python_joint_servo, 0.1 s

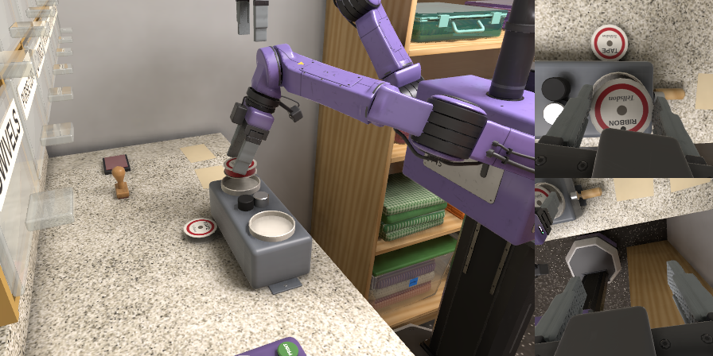R joints 166 33 28 66 83 145 130, 459 -367 1263, 0 0 -100, 0 -100 0, 94. L joints 110 -22 87 41 -58 -100 85, 563 -189 1035, 38 -7 -92, -17 -98 0, 68. Torso joints 675. Camera 810 550 1405, -35 -81 -47, -92 39 1
right.servo_j([2.895, 0.576, 0.493, 1.145, 1.452, 2.538, 2.273])
right.gripper.move(0.094)
left.servo_j([1.918, -0.382, 1.518, 0.724, -1.005, -1.752, 1.482])
left.gripper.move(0.068)
torso.move(0.675)

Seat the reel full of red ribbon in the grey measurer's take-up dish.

left.servo_j([1.899, -0.356, 1.491, 0.779, -1.024, -1.714, 1.495])
left.gripper.move(0.058)
